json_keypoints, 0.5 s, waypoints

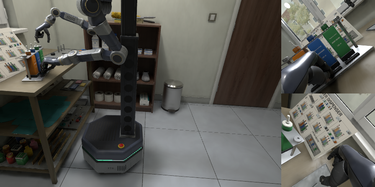R 550 -212 933, 2 1 -100, 89 45 2, 35, tips 15 12 125, 15 80 125, 6 44 74, -10 40 66, -21 39 60. L 438 51 790, 58 -2 -82, -82 2 -58, 0, tips 11 -48 121, 21 -48 125, 4 -53 127, -12 -47 121, -28 -49 110. Base. Camera -144 1173 1199, -5 -89 -45, -100 3 5
{"right": {"points": [546.9, -213.1, 1052.5, 525.2, -224.2, 931.9, 573.9, -199.6, 933.2], "thumb": [14.8, 12.5, 124.6], "index": [15.0, 80.5, 125.4], "middle": [6.0, 43.6, 74.4], "ring": [-10.2, 40.0, 66.1], "little": [-21.5, 38.9, 59.6]}, "left": {"points": [369.5, 53.3, 887.9, 430.3, 51.1, 784.0, 446.7, 50.7, 795.6], "thumb": [11.5, -48.4, 121.5], "index": [21.1, -48.0, 124.9], "middle": [3.6, -53.2, 127.2], "ring": [-12.3, -46.7, 120.7], "little": [-28.0, -49.3, 109.5]}, "base": [0.0, 0.0, 0.000]}

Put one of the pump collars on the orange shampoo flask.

{"right": {"points": [583.2, -384.9, 981.9, 560.0, -397.9, 861.8, 607.8, -371.6, 862.1], "thumb": [14.7, 12.6, 124.7], "middle": [6.0, 43.6, 74.5], "ring": [-10.2, 40.1, 65.5], "little": [-21.2, 38.8, 59.3]}, "left": {"points": [369.2, 52.9, 884.9, 429.4, 50.8, 780.6, 445.9, 50.4, 792.1], "thumb": [15.5, -47.1, 122.3], "index": [20.9, -43.4, 123.7], "middle": [4.0, -46.9, 124.2], "ring": [-12.3, -46.8, 120.7], "little": [-28.0, -49.2, 109.5]}, "base": [0.0, -0.1, 0.000]}
